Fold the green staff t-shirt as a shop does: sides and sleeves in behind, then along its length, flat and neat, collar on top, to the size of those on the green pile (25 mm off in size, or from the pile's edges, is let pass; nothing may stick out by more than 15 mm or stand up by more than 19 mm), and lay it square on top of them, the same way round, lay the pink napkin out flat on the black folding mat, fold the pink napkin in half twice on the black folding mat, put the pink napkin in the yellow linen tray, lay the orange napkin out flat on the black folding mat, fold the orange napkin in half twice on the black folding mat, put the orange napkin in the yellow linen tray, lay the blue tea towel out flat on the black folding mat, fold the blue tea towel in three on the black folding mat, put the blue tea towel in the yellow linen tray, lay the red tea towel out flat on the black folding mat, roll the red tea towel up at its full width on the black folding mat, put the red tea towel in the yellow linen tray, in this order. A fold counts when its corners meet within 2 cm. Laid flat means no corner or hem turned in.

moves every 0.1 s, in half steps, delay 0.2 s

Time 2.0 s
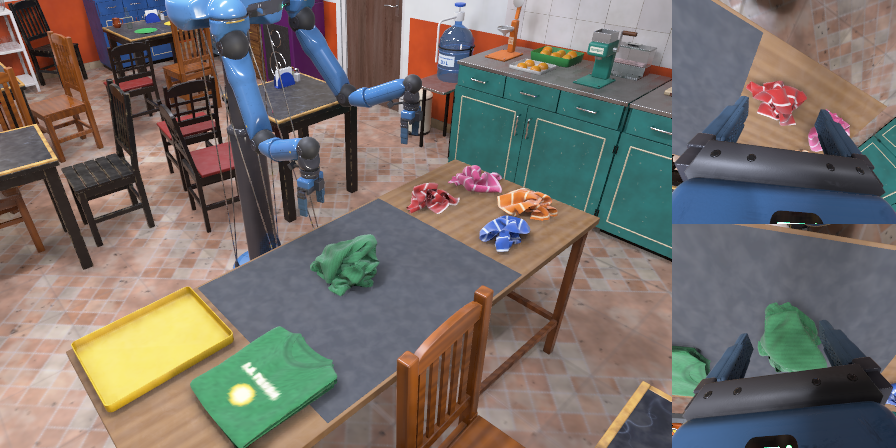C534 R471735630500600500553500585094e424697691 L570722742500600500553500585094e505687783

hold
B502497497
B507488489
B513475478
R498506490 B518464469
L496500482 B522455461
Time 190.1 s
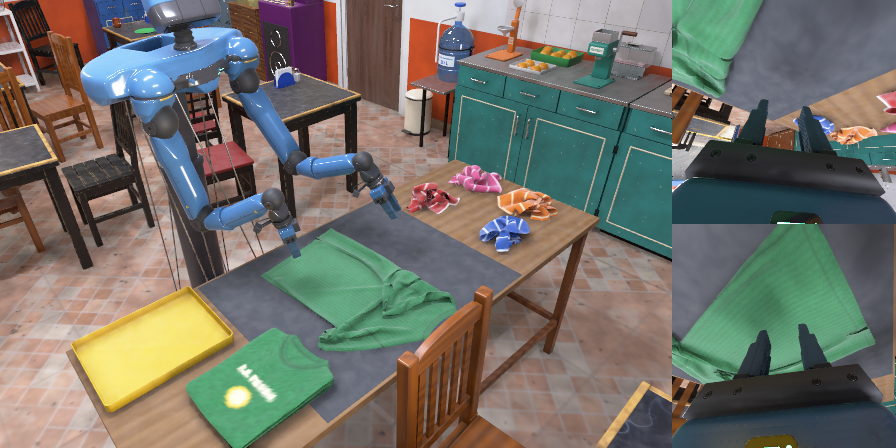C534 R457762601523597507470500596040e375738622 L547749641552584483531500595044e452722693

B502455549
B502459544
B501463540
B501468535
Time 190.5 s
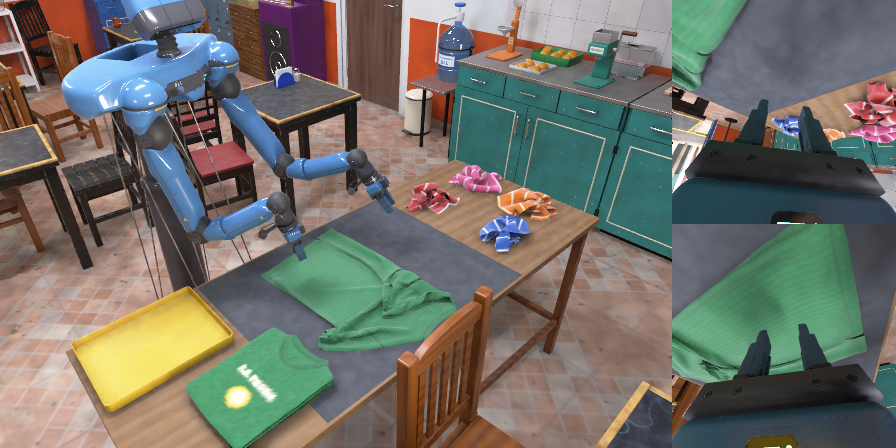C534 R461762598522597511455500589040e376738604 L543749652554584492515500599044e441722688

B501472530
B501477525
B500482520
B500487513
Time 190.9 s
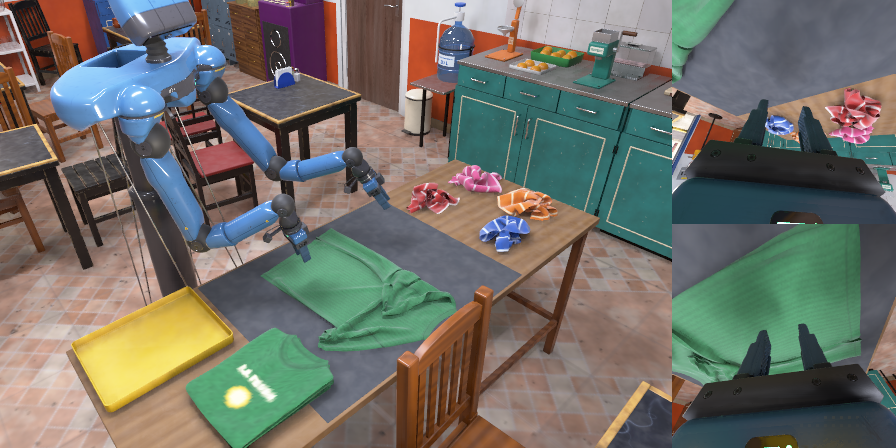C534 R464762596520597513446500584040e379738593 L540749658555584498504500600044e434722683

B500492508
hold
hold
hold
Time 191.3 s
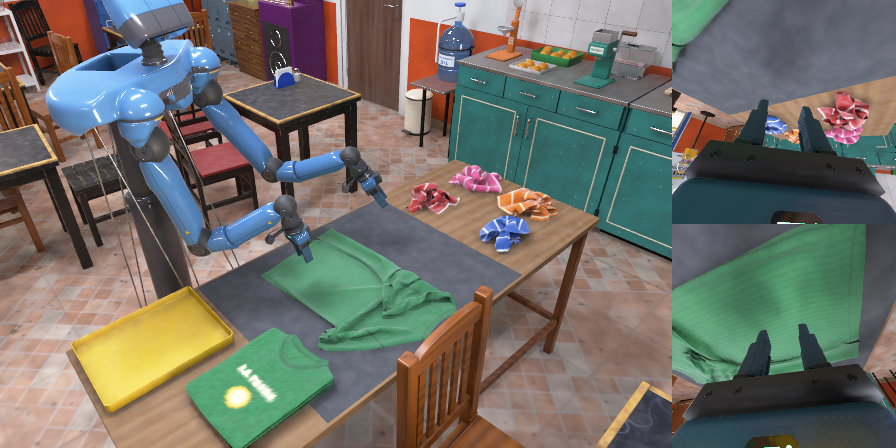C534 R465762595520597514442500581040e381738589 L538749661555584501499500600044e431722681

R500504502 L500506502
R500518500e500518500 L500518500e500518500
R498536498e500536500 L498534498e500536500
R498544498e500544500 L500542498e500544500
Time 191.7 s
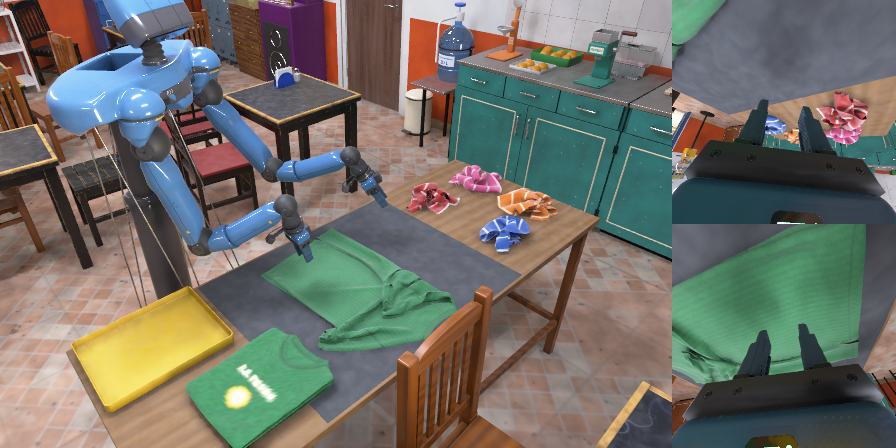C534 R465762596520597514442500581040e381738589 L538750662555584501499500600044e431722681

R500540500e500542500 L502540500e500542500
R500532502e502538500 L500532500e502536500
R500516500e504520500 L498514500e500520500
R500502500
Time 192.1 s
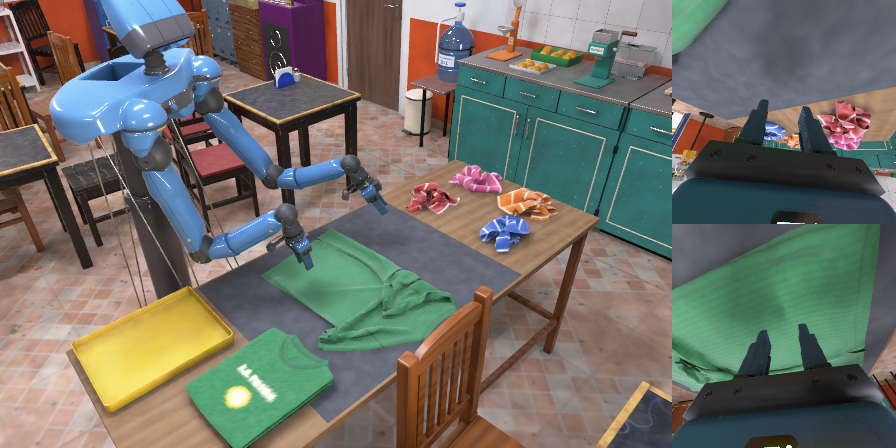C534 R465771595520597514442500581040e380747589 L538759661555584501499500600044e431730681

hold
hold
hold
R500500496500512500500 L498502500500504502500
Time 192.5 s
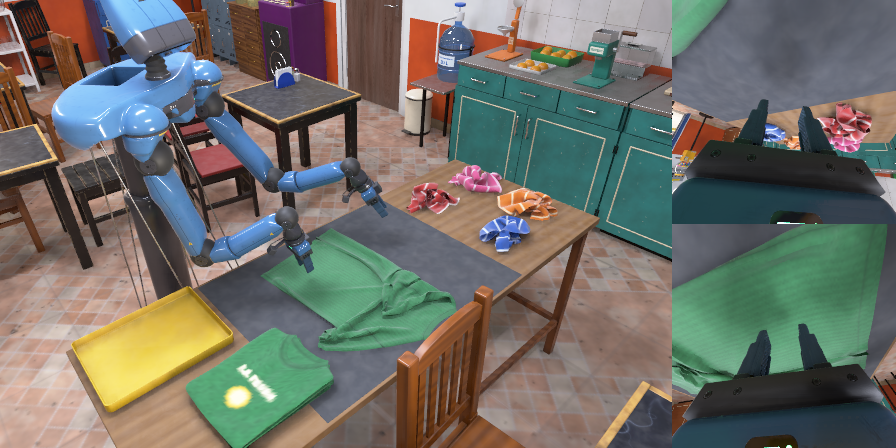C534 R465773595520597514442500581040e381749589 L538760661555584501499500600044e431733681

R502498494500522502500 L494502498502508504500
R502498490500526502500 L486500494502510504500
R502498486500526502500 L480500490502512504500
R504496484502526502500 L474502486502510506500
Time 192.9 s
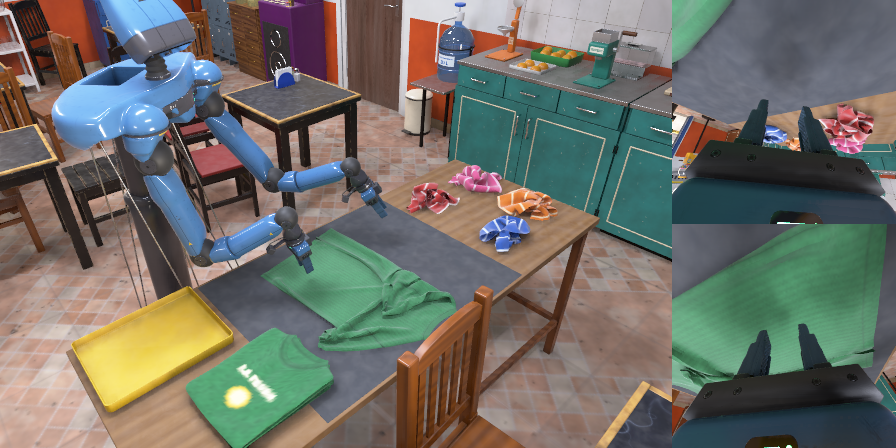C534 R465773595520597513449499586040e381749589 L537761661553585500502499600044e431733681

R504496480502526500500 L468504483502510506500
R504498476500526500500 L462506481502510506500
R506498472500526502500 L458504479502510506500
R506496470500526502500 L452502475502510504500
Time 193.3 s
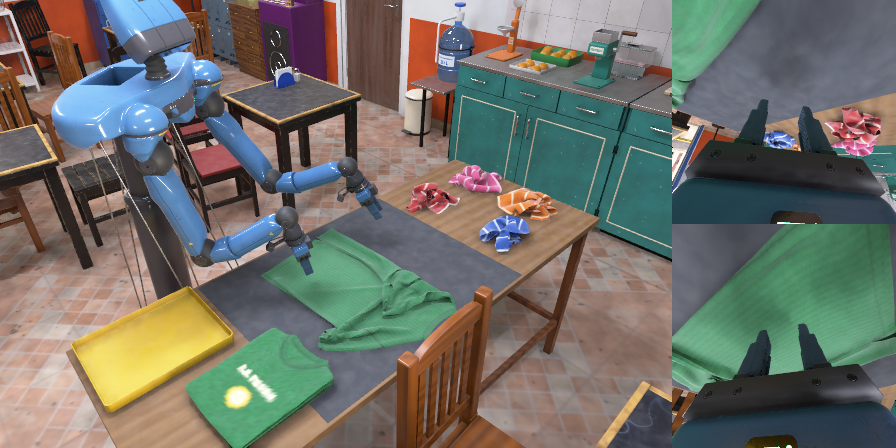C534 R466773591522597509467498594040e381749588 L532761658550587497510498599044e429735681

R507496468500526502500 L448504471502510504500
R507498464500526502500 L444504471502510506500
R507498462500526502500 L442504471502510506500
R507494460500526500500 L438506471502510506500
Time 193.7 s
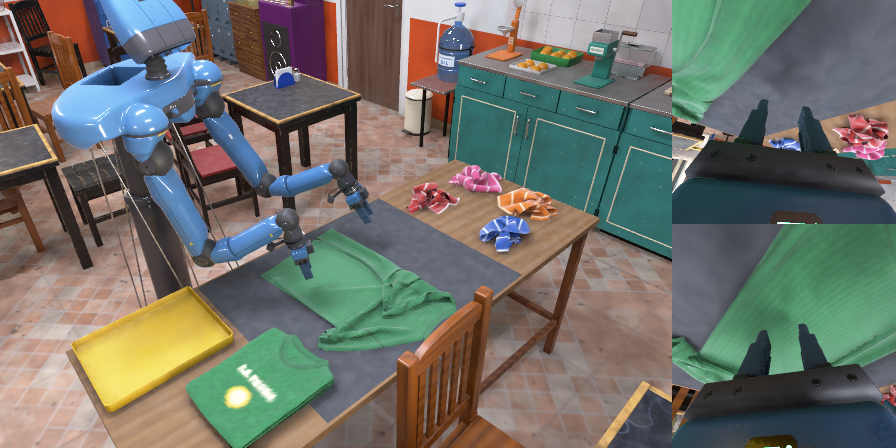C534 R467772584522598505487498599040e383749587 L521762653547588494518497598044e423738680

R509494458500526500500 L434504469502510506500
R509496456500526502500 L430504469502510506500
R509496456500526502500 L429506467502510506500
R511494454500526502500 L429508467502510506500
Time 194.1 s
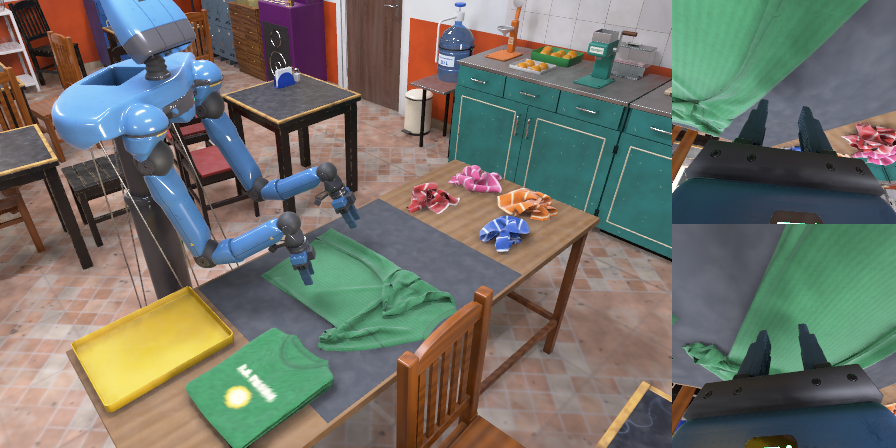C534 R469771575521598501507497600040e385748585 L507763646542590492526496597044e415742679

R511494454500526502500 L429508467502510506500
R509494454500526502500 L429506467502510504500
R509494454500526500500 L429504467502510504500
R509494452500526500500 L429504467502510506500
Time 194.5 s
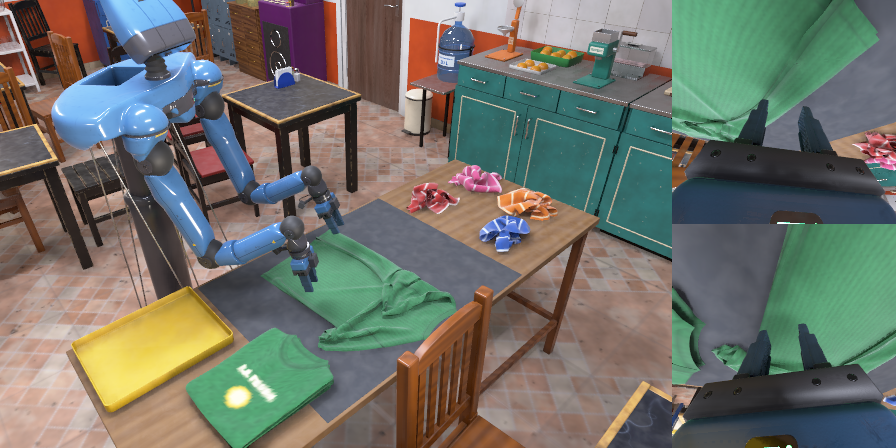C534 R471770565519598498527497596040e389747582 L491765639538592491533496594044e406746679

R511492452500524502500 L427504467502512506500
R511494454500526502500 L427506467502512506500
R511494456500526502500 L427506467502510506500
R509494456500526502500 L429508465502510506500
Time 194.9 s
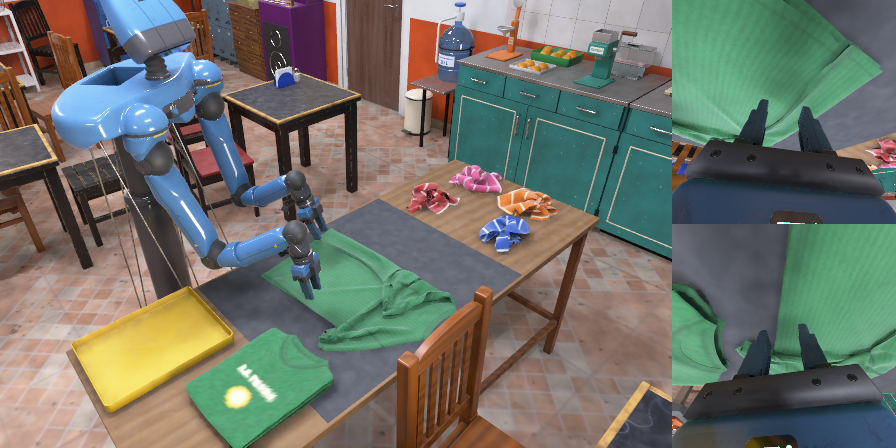C534 R473769555518598494545497589040e393745579 L475766632534593489541495591044e398748680

R509494456500526500500 L431510465502510506500
R509494456500526500500 L433508467502510506500
R509494458500526502500 L436504469502510506500
R507496462500526502500 L440504471500510506500
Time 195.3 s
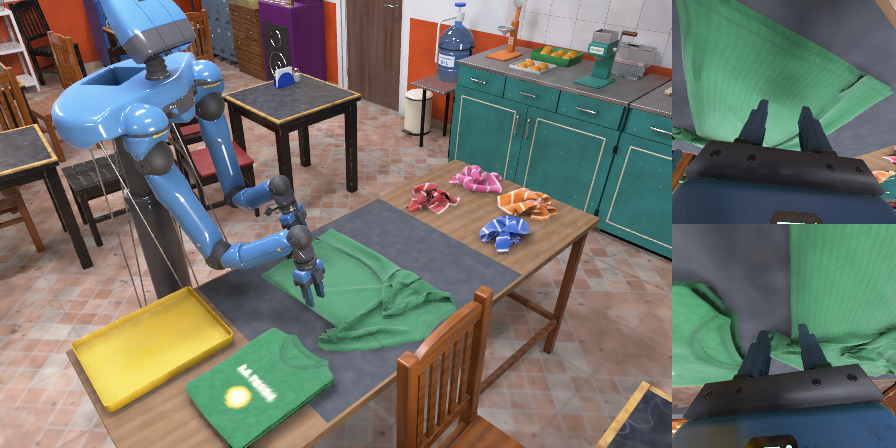C534 R475768545515598491562497578040e398742575 L459768624529595489548496587044e392750681

R507496464500526500500 L440504473500510506500
R507496464500526500500 L442504473502510506500
R507496466500526502500 L446504475502510506500
R506496470500526502500 L450504477502510506500
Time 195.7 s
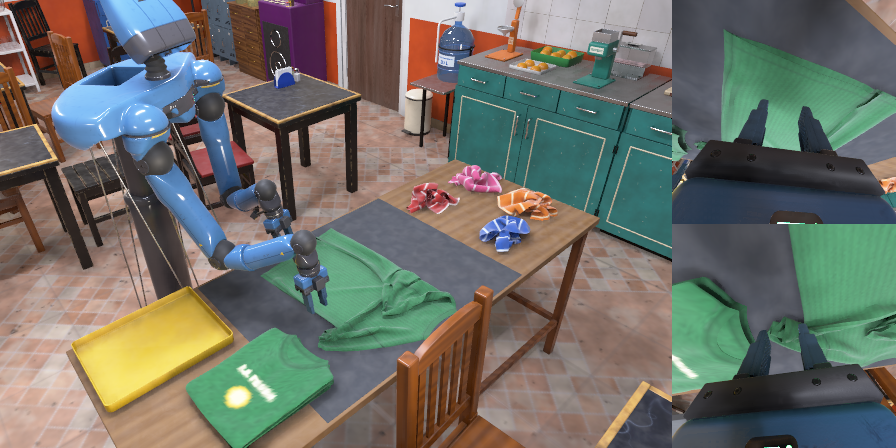C534 R477767536512599489577498564040e402739571 L445769618525596487555497584044e388750681

R506496472500526502500 L454504479502512506500
R504496476500526502500 L460504481502512506500
R504496480500526500500 L464504485502510506500
R502496484500524500500 L470502488502510506500
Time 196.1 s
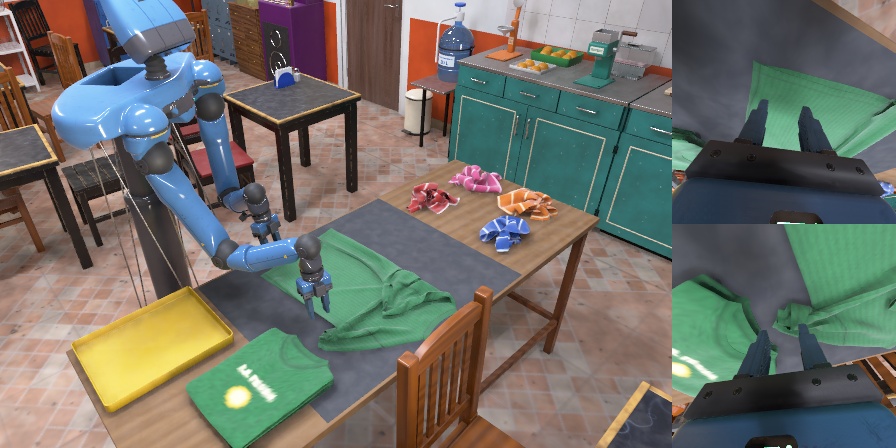C534 R478766529508599487588499547040e406736568 L434769613520597487562497579044e386750681

R502496486500524502505 L478502490502510506500
R500498490502526502500 L484502494502510506500
R498498494502524500500 L490500496502510504500
R500498498500514500500 L496500498500506502500
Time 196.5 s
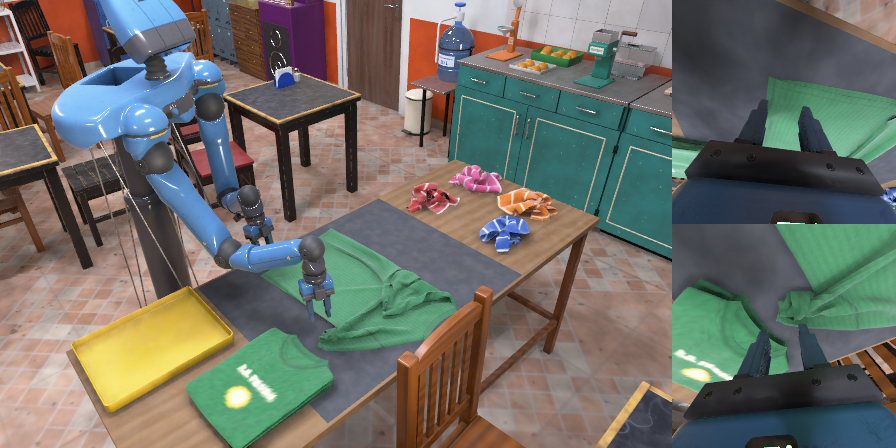C534 R479766525504599486596500529040e408734566 L428770610515598488568499574044e386750679

R500500500 L498500500
R500500502500502500497
hold
hold
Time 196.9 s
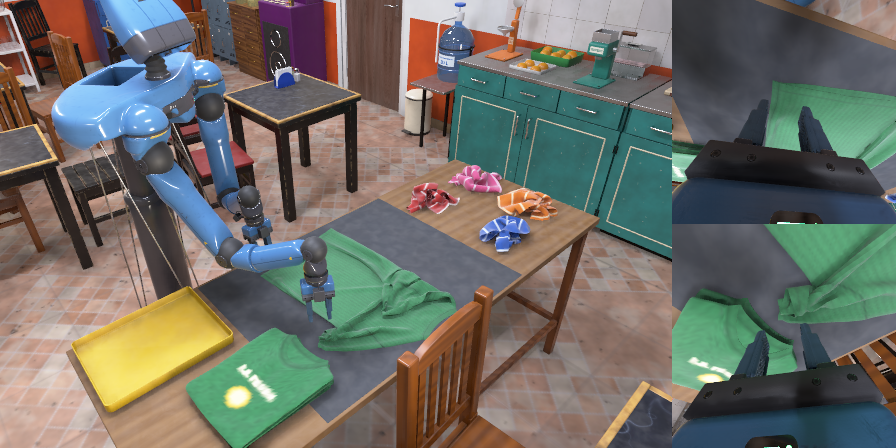C534 R479766524502599487598500518045e409733565 L426771609512598488571500570044e386750679

hold
hold
hold
R500500498500486500500
R504502496500472500496 L500502500502500500500
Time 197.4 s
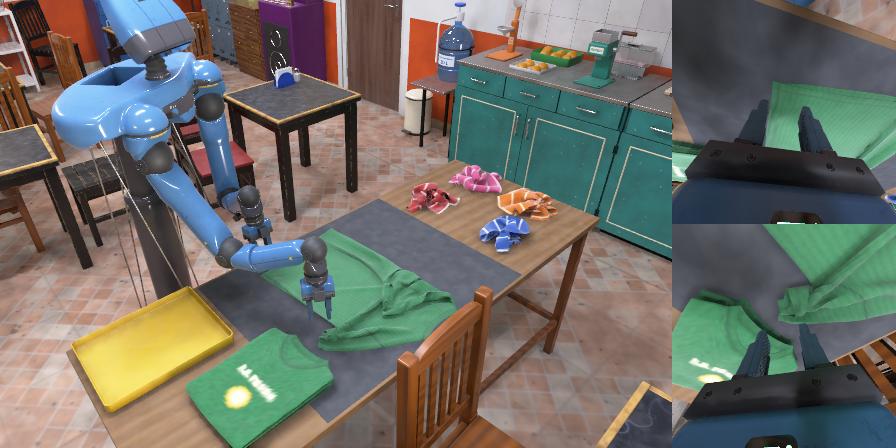C534 R479766525502599487599500517042e409733565 L426770609512598488571500571044e386750679

R508504496502468500500 L498504498
R510506494502468500500 L498504496
R512508492502468498500 L498504496502500500500
R514510490502468498500 L498506496
